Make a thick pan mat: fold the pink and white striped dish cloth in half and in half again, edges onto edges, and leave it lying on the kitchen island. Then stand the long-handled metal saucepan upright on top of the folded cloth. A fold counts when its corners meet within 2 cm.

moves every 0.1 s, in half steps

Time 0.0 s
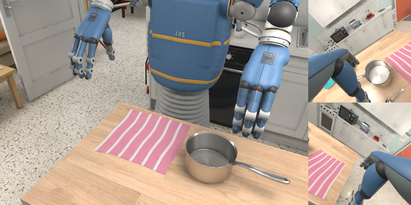C534 R444619498500600500456500410154t526483696i537667699m507668700r478668694e430489616 L575624423500600500544500590154t526517696i537333698m507332700r478331694e628487527

R498498504t500501500i500499500m500499500r500499500 L498496504t500499500i500501500m500501500r500501500
R508504497500498500500t500509502i500491501m500491500r500491500 L485500512t500491502i500509501m500509500r500509500
R520514484500496500500t500512502i500487501m500488500r500488500 L464508522500502500500t500488501i500513501m500512500r500512500
R537528468500492500500t500515501i500487500m500488500r500488500 L434518539500506500500t500485501i500513500m500512500r500512500
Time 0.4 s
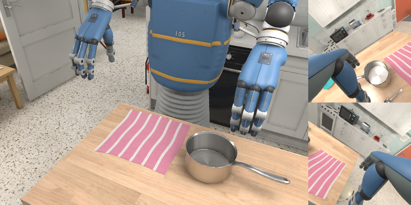C534 R446620497500600500457500410137t527493698i537655700m507657700r478658694e430489615 L572625424500600500544500590137t527506698i537345700m507343699r478342694e626487527

R552542454500490500500t500511500i500488500m500488500r500488500 L407526552500508500500t500488500i500512500m500512500r500512500
R561552445498488500500t500509499i500488500m500488500r500488500e524534405 L390532562500510498500t500488500i500512500m500512500r500512500
R566554441498488500500t500511500i500487500m500488500r500488500 L380534567500510498500t500488500i500513500m500512500r500512500
R570556440498486498500t500512500i500488500m500488500r500488500 L379536569500510500500t500488500i500512500m500512500r500512500
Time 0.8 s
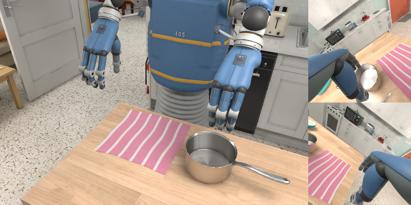C534 R455629488499600501463501407106t527508698i537638700m507642700r478642694e435492603 L556631433501600500549500587105t527490698i537362700m507358699r478358694e613485527

R570554438496486498500t500512500i500488500m500488500r500488500 L379534571500510502500t500489500i500512500m500512500r500512500
R568558441496486498500t500510500i500488500m500488500r500488500 L381534569500510502500t500490500i500512500m500512500r500512500
R562562441496486498500t500509500i500495500m500488500r500488500e521556409 L381536569500510502500t500491500i500505500m500512500r500512500
R551572446496488498500t500510500i500495500m500495500r500495500e515564412 L384548562500510502500t500491500i500505500m500505500r500505500
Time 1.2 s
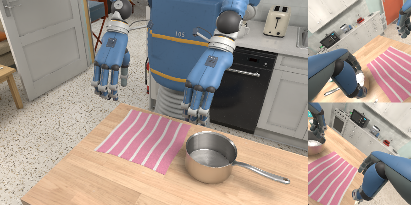C534 R464637480500600502469501405082t527520698i537626700m507628700r478628694e440498589 L539636442501600500553500585081t527479698i537374700m507372700r478372694e597486529

R535584454t500502500i500496500m500495500r500495500e507572413 L393564551500508502500t500498500i500504500m500505500r500505500
R516594464t500502500e500578420 L413590533500508500500t500498500
R503600470t500499500i500499500m500499500r500498500e488584425 L439610508i500501500m500501500
R496592478t500507500i500497500m500498500 L465610492t500490499i500505500m500503500
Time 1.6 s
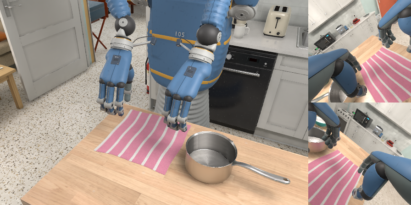C534 R468653472500600501472501404074t527524698i537623700m507624700r478624694e442508577 L523651448502600500556499583072t527474698i537377700m507376700r478376694e580493526

R494576485t500503500i501500500m500499500 L484596486t500497500i500502500m500501500
R497550492t500506500i500497500m500497500 L495564488t500501500i500499500
R498524498t500499500i500501500m500501500
Rm500501500
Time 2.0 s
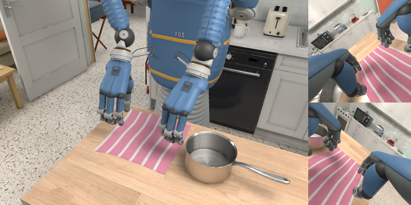C534 R468662470500600500472501404068t527528698i537621700m507623700r478624694e439516572 L522662446501600500556499583069t527473698i537378700m507378700r478376694e575501518

L502498502
hold
hold
hold
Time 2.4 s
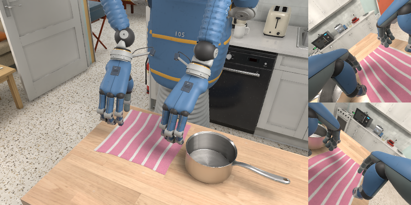C534 R468662470500600500472500404070t527527698i537622700m507623700r478624694e439516571 L522662446501600500556500583070t527473698i537377700m507378700r478376694e575502518

hold
R500496504 L500494504
R499496506
hold
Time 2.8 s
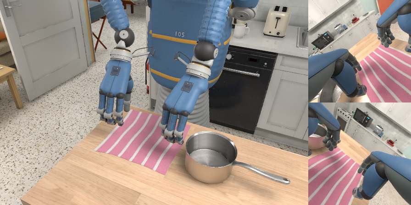C534 R468662470500600500472500404070t527527698i537622700m507623700r478624694e439516571 L522662446501600500556500583070t527473698i537377700m507378700r478376694e575501518

R498496504
hold
L500496502
hold
R500504504 L500502502
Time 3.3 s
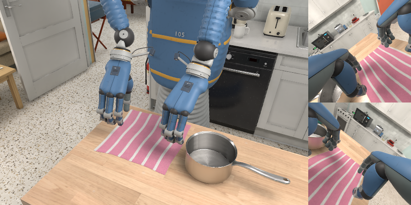C534 R468662470500600500472500404070t527527698i537622700m507623700r478624694e438516572 L522662446501600500556500583070t527473698i537377700m507378700r478376694e575501518

R500530504500500502500 L500528502
R500558504502500502500 L502558502502498502500
R500584502 L502582502
R500586502 L502586500
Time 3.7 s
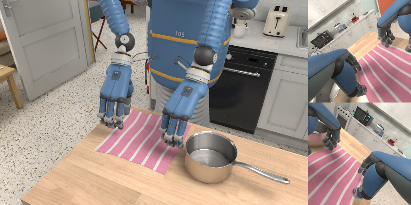C534 R467669470500600501472501404070t527527698i537622700m507623700r478624694e438521568 L522669446500600501556499583070t527473698i537377700m507378700r478376694e574506514

R500566502 L500564502
R500538504 L500538504500500500500
R501516506 L501516506
R501512508
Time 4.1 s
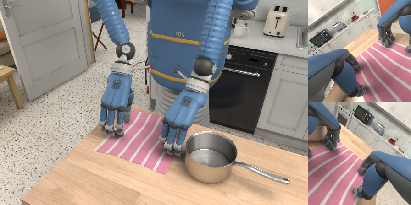C534 R468676470499600500472500404070t527527698i537622699m507623699r478624694e436528565 L522677445499600501556500583070t527473698i537377700m507378699r478377694e572512509

R499508506i500501500 L503506506m500499500
hold
hold
Rt500505500i500496500m500495500r500495500 Lt500495500i500505500m500504501r500505500
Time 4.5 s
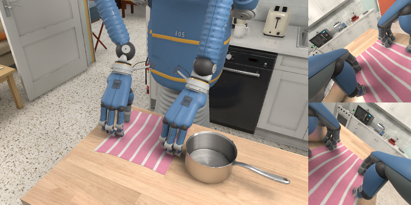C534 R467677470500600500472500404069t527527698i537622699m507623699r478624694e436528565 L522677445499600500556500583070t526473698i537377700m507378699r478377694e572512509

R501506506
Rm500495500r500495500 Lm500504500r500505500
Rt500505500i500496500m500495500r500495500 L501504506t500496500i500505500m500505500r500505500
Rm500495500r500495500 Lr500505500
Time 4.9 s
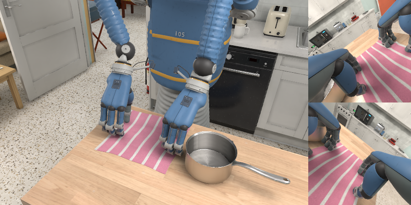C534 R468676470500600500472500404062t526530698i537619699m507617699r478617694e436528565 L522677445500600500556500583061t526469698i537382700m507383699r478383694e572512509

Rt500505499i500496500m500495500r500495500 Lt500496500i500505500m500504500r500505500
R499504506t500506499i500496500m500495500r500495500 Lt500496500i500505500m500504500r500505500
Rt500505500m500495500r500495500 Lt500496500m500504500r500505500
R501506508i500497500m500495500r500495500 Lt500495500i500505500m500504500r500505500
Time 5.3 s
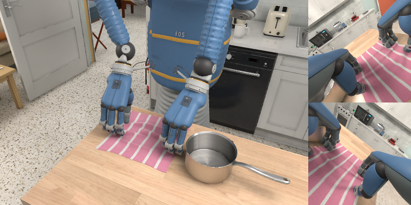C534 R467677469500600500472500404052t527535698i537615699m507610699r478611694e435528565 L522677445499600501556500583052t526465698i537387700m507388699r478390694e572512509

Rt500503500i500497500m500495500r500495500 Lt500495500i500505500m500504500r500505500
Rt500504500i500497500m500495500r500495500 Lt500495500i500505500m500504500r500505500
Rt500505500i500497500m500495500r500495500 Lt500495500i500505500m500504500r500505500
Ri500497501m500495500r500495500 L503506506t500495500i500505500m500504500r500505500
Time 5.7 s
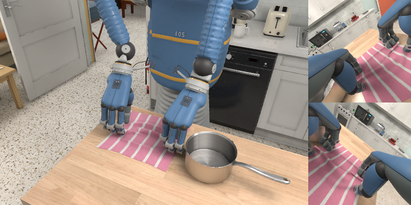C534 R468677470500600500472500404046t526537698i537612699m507605699r478605694e436528565 L522677445499600501556500583044t526461698i537391700m507393699r478395694e572512509

R498504504t500506500i500497501m500495500r500495500 Lt500495500i500506500m500504501r500505500
Rt500506500i500496500m500495500r500495500 Lt500494500i500506500m500504501r500505500
R499506506t500505500i500495500m500495500r500495500 Lt500494500i500507500m500505500r500505500
Rt500505500i500495500m500495500r500495500 L505504508t500494500i500507500m499505500r500505500
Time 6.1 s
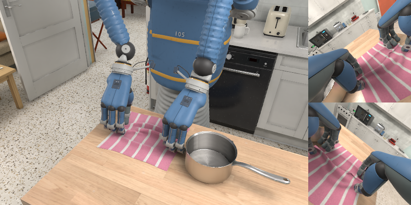C534 R468676470500600500472500404033t526543698i537607700m507598700r478598694e436528565 L521676445499600501556500583031t526455698i537396700m508399700r478403694e572512509

Rt500506500i500495500m500495500r500495500 Lt500494500i500508500m499505500r500505500
Rt500506500i500495500m500495500r500495500 L505506508t500494500i500509499m500505500r500505500
Rt500507500i500495500m500495500r500495500 Lt500494500i500509499m500506500r500505500
Rt500508499i500495500m500495500r500495500 Lt500494500i500509499m500506500r500505500
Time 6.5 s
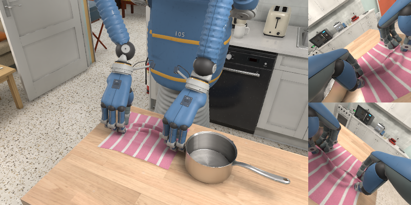C534 R468676470500600501472501404025t526547699i537602700m508592700r478592694e436528565 L522676445499600501556500583019t526448698i537403700m507404700r478408694e572512509

Rt500508499i500495500m500495500r500495500 Lt500494500i500507500m500505500r500505500
Rt500507499i500494500m500495500r500495500 Lt500493500i500507500m500505500r500505500
Rt500505500i500495500m500495500r500495500 L502504502t500492499i500507499m500505500r500505500
Rt500504500i500494500m500495500r500495500 Lt500493499i500508499m500505500r500505500
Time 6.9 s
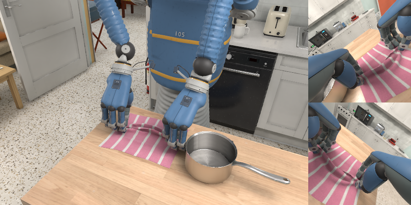C534 R468676469500600500472500404008t526556698i537595700m507585700r478585694e435528565 L522676445500600501556499583003t526441699i537413700m507413700r478416694e572512509

Rt500505500i500494500m500495500r500496500 Lt500493499i500507499m500505500
Rt500505500i499494500 Lm500505500
R499506508t500506500i499494500 Lt501492498i499506498m500502499
Rt500506500i500494500 Lt502479493i499514495m501505497
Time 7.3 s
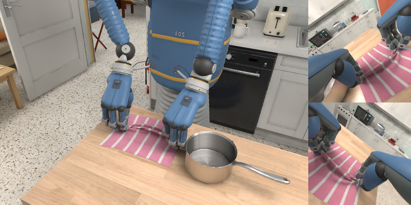C534 R468676469500600500472500404000t526561698i537589700m507581700r478581694e435528565 L522676446500600501556499583000t526439699i537416701m507418700r478419694e572512509

Rt500506499i500493499 Lt504468488i498520492m501507496
Rt500507499i500493499 L504506504t504465486i498522491m501508496
Rt500508497i499495498m500498498
Rt502520493i499488495m500494497 L504504504
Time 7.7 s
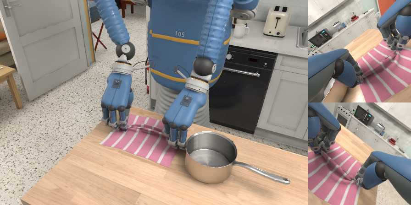C534 R468676470500600500472500404000t526564699i537585701m507580700r478581694e436528565 L522676446499600501556499583000t526438698i537416701m508419699r478419694e572512509

Rt503531488i499481493m500491496
Rt504533487i499479492m501492496
hold
L504506504
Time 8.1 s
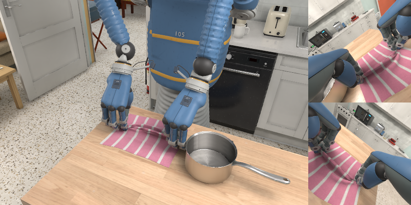C534 R468676470500600500472500404000t526570697i538583700m508579699r478581694e436528565 L522676446499600501556499583000t526438698i537416701m508419699r478419694e572512509

Rt504528488
Rm500492496
L504504504
hold
hold
R499504506
L504506504
hold
hold
R499506506 L504504504
hold
hold
hold
L504506504
R499504506
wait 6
R498490504 L504490504
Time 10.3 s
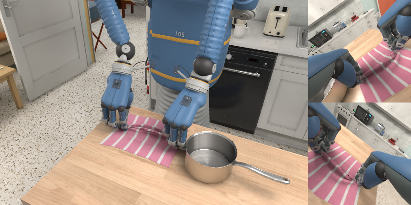C534 R468676470500600500472500404000t525570697i539584701m507579699r478581694e436528565 L522676446499600501556500583000t526438698i537416701m508419699r478419694e572512509

R498476504 L504474504
R498462504 L504460502
R500452504 L500450504
R503462506 L500458504
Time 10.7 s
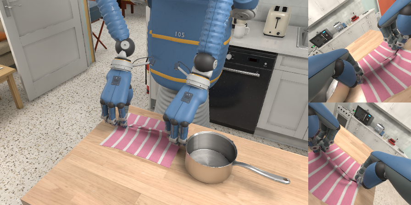C534 R467671470500600501472501404000t525570697i539584701m507579699r478581694e437524567 L522671446500600501556499583000t526438698i536416701m508419699r478419694e573508512

hold
R500492504
hold
R498498502t501496501i498500499m500505500r500504500
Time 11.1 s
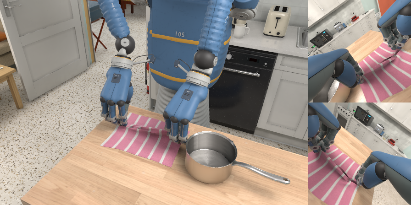C534 R468670470500600501472501404000t525570697i539584701m507579699r478581694e437522568 L522670446500600501556499583000t526438698i536416701m508419699r478419694e574507513

hold
Rt501496501m500504501
Rt504518494i499486495m501496498 L500494504
R501496506 L501494506
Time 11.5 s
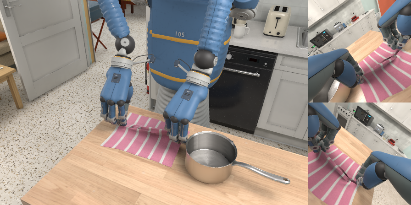C534 R468670470500600501472501404000t525568697i537585700m507583699r478585694e437522568 L522670446500600501556499583000t526438698i536416701m508419699r478419694e574507513

Rt503510497i500492497m501497499
Rt502500499i500497499m500499500
Rt501497500i500499499m500501500
R500498504
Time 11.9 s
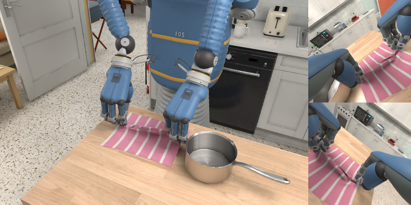C534 R468670470500600501472501404000t525566697i538585700m507583699r478585694e437522568 L522669446500600501556499583000t526438698i536416701m508419699r478419694e574506513

Rt501500500m500501500
Rm500499500
Rt501501500m500499500
hold
hold
hold
Ri500498500
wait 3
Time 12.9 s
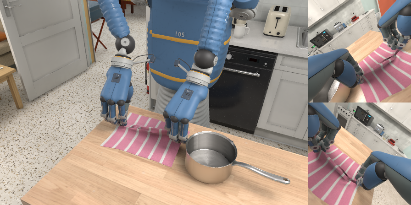C534 R468670470500600501472501404000t525566697i538585700m507583699r478585694e437522568 L522669446500600501556499583000t526438698i536416701m508419699r478419694e574506513

hold
hold
hold
hold
hold
hold
Rt501502500
hold
hold
Rt501501500
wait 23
Rt501499500i499500500m500501500r500502500 L498496502
R500496504500502500500t501489501i500509501m500509501r499511501 L498494502
R502496504500504500500t501477501i500517501m500521501r499523501 L498492502
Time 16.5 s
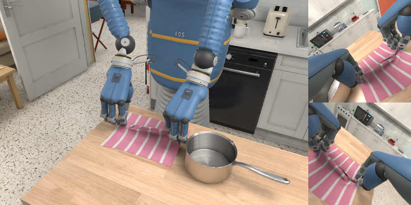C534 R468670470500600501472501404000t525563698i537587701m507586700r478588694e437522568 L522669446500600501556499583000t526438698i536416701m508419699r478419694e574506513

Rt501473500i500522500m500526501r500519500 L498490502
R502498504500506500500i499518499m500519499r501511498 L498488502
R502498504500506500500i499511498r501509499 L498488502
R502498504500506500500i500505499r500507500 L498488502
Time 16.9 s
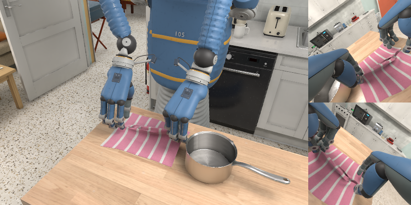C534 R468670470500600501469501405049t526537698i537611699m507612699r478611693e438522568 L522668446500600501556499583000t526438698i536416701m508419699r478419694e574506514

R502496504500506498500m500501500 L498488502
L498490502
R500496504500504500500 L498490502
hold
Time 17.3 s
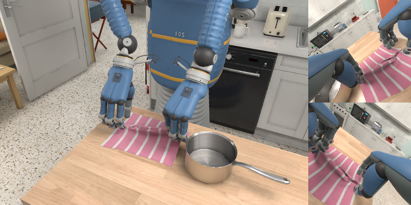C534 R468669471500600501466501406050t526536698i537612699m507613699r478613694e439522567 L522667446500600501556499583000t526438698i536416701m508419699r478419694e574505514

hold
L500496502
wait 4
R498498502
hold
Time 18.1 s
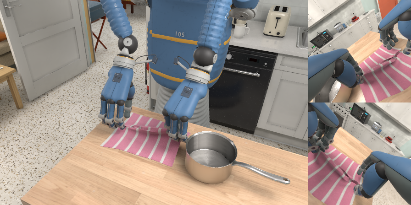C534 R468669470500600501466501406050t526536698i537612699m507613699r478613694e439522567 L522667446500600501556499583000t526438698i536416701m508419699r478419694e575505515

hold
R500498502
hold
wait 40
R500506502
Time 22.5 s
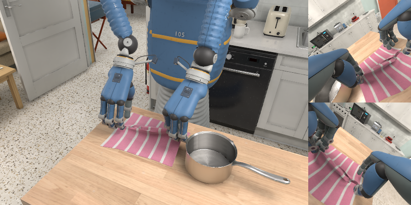C534 R468670470500600501466501406050t526536698i537612699m507613699r478613694e439522567 L522667446500600501556499583000t526438698i536416701m508419698r478419694e575505515

R504528500500502498500
R506544499
R506542499
R504528500
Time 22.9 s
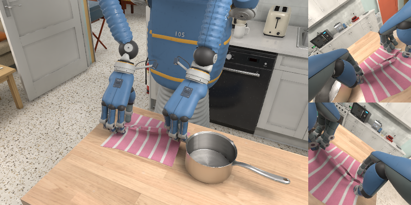C534 R469676470501600502465502406050t526536698i537612699m507613699r478614694e439526564 L522667446500600501556499583000t526438698i536416701m508419698r478419694e575505515

R502512502
R502508504498500500500
hold
hold
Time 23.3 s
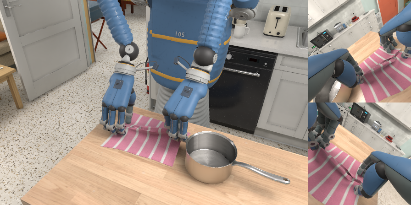C534 R469676469501600500465500406050t526536698i537612699m507613699r478614694e438528564 L522667446500600501556499583000t526438698i536416701m508419698r478419694e575505515

hold
Rt501501500i500501500
Ri500502501
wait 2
Rt501495501i500508501m500506501r500505500
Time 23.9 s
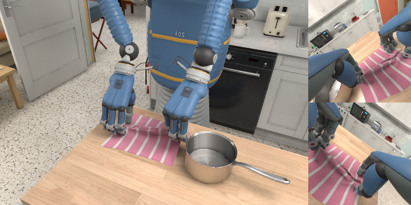C534 R469676469501600500465500406049t526537698i537612700m507613699r478614694e438528564 L522667446500600501556499583000t526438698i536416701m508419698r478419694e575505514

R501504506t501484500i500519500m500514500r500514500
Rt501474500i500529500m500521500r500517500
R499504506t500475499i500527499m500520500r500515500
Ri500518499m500515500
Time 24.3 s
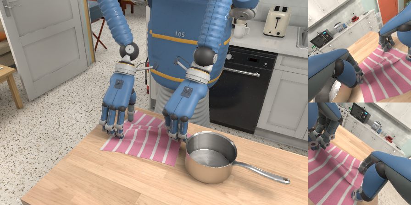C534 R469677469501600500465500406097t527513698i537639700m507632699r478631694e438528564 L522667446500600501556499583000t526438698i536416701m508419698r478419694e575505514

Rt499500500i500508499m500509500
Rt499507500i500499499
Ri500490501m500502501
Rt500507500i500495501
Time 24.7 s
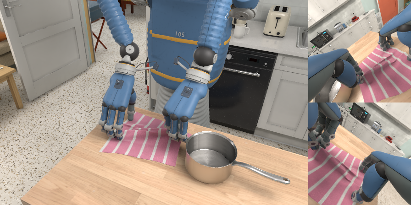C534 R469677469500600500465500406101t526514698i537642699m507639699r478635694e438528564 L522667446500600501556499583000t526438698i536416701m508419698r478419694e575505514

R498504504t501518499i500490501m500494500
Rt502529498i500486500m500490500r500499500
Ri500485500m500489500r500497500
R501504506t500512499i500489500m500490500r500492500
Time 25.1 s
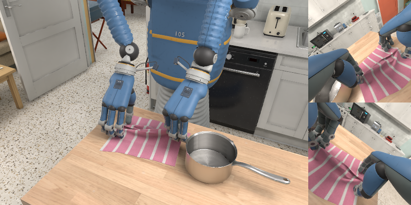C534 R469677469500600500465500406068t528537696i537630700m507632699r478634694e438528564 L522667446500600501556499583000t526438698i536416701m508419698r478419694e575505514

Rt499501500i500492499m500491500r500488500
Rt498474502i500507500m500506501r500503500
Rt499473502i500512500m500510501r500508500
Rt500478501i501514500m500512501
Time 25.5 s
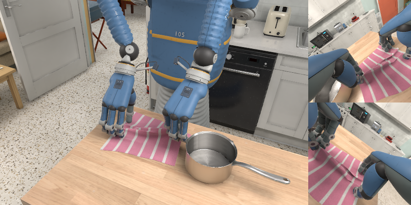C534 R469677469500600500465500406081t526524698i537631700m507629699r478632694e438528564 L522667446500600501556499583000t526438698i536416701m508419698r478419694e575505515

Rt500488500i501508500m500509501
Rt500493500i500502500m500507501
Rt500498500i500498500m500506501
Rt500502500i500496500
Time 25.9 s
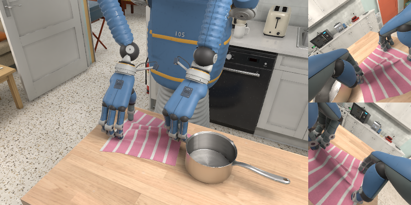C534 R469677469500600500465500406098t526512698i537637699m507635699r478634694e438528564 L522667446500600501556499583000t526438698i536416701m508419698r478419694e575505514

Rt500503500
Rt500503500m500503501
Rt500503500m500502501
hold
Rm499501501
hold
Rm500500501
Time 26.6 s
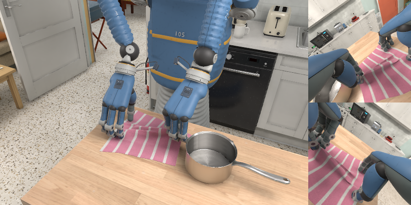C534 R469677469500600500465500406093t527516698i537634700m507636699r478634694e438528564 L522667446500600501556499583000t526438698i536416701m508419698r478419694e575505514

hold
hold
Rm500500501
hold
hold
Rm500499501
hold
hold
Rt500499500
hold
hold
Rm500499501
hold
hold
hold
hold
hold
Rm500499500
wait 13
Rm500499500
hold
hold
hold
